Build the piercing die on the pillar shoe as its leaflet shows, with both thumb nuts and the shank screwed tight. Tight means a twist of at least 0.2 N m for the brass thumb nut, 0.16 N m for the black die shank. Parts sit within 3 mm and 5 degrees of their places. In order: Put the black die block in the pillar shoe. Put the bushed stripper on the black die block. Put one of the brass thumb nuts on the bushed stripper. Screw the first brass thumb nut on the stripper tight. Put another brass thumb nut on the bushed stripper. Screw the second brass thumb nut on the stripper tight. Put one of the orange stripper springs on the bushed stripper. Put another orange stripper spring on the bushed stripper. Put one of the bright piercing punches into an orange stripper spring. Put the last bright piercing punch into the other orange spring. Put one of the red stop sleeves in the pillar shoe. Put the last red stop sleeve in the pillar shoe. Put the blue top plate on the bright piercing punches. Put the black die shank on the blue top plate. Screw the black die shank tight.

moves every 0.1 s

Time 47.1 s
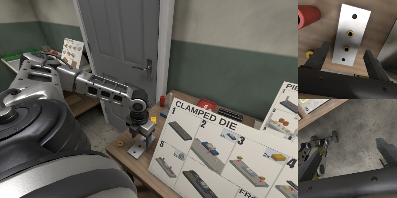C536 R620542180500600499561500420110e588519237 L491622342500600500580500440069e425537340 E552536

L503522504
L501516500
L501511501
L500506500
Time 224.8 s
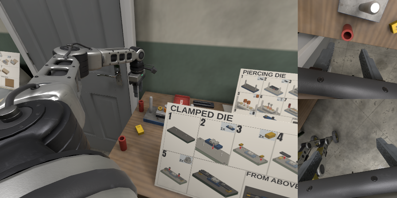C536 R620542180500600499561500420110e588518236 L486601405500600500468499405051e443535348 E552536

L507502504
hold
L500500500500500500500
hold
L500501500500500500493
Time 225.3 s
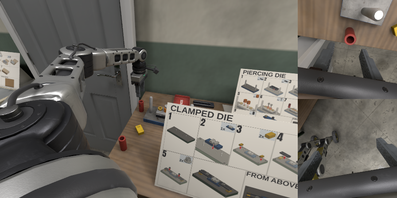C536 R620542180500600499561500420110e588518236 L487601406500600500467500406051e445535349 E552536

L500504499
Re500500500 L500510497e501499500
L500520496
L501527495
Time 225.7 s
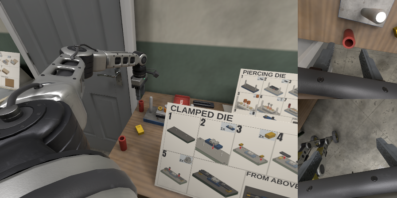C536 R620542180500600499561500420110e588518237 L487608405500600500467500406043e445535349 E552536

L501529497
L501525499
L501518500
L501513500500500500500
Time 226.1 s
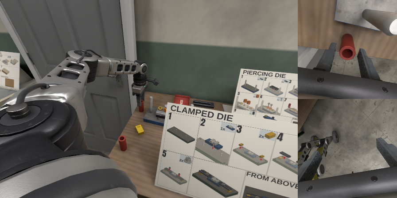C536 R620542180500600499561500420110e588518236 L488617404500600500467500406044e447539349 E552536

L501507500
hold
hold
L500499500500500500460
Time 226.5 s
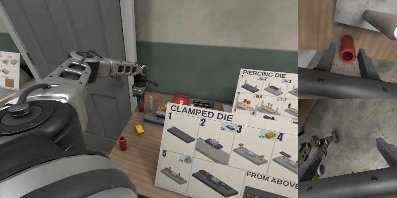C536 R620542180500600499561500420110e588518236 L488619404500600500467500406043e448539349 E552536

L500499500500500500460
L500500500500500500471
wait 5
L500494500
L499486499
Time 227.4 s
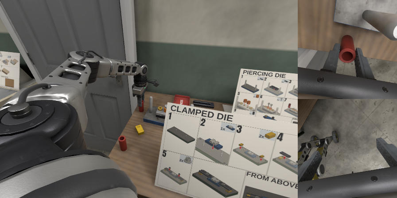C536 R620541180500600499561500420110e588518236 L488618404499600500467500406029e448539349 E552536

L499473499
L501461497
L506453494
L511450491e494486497
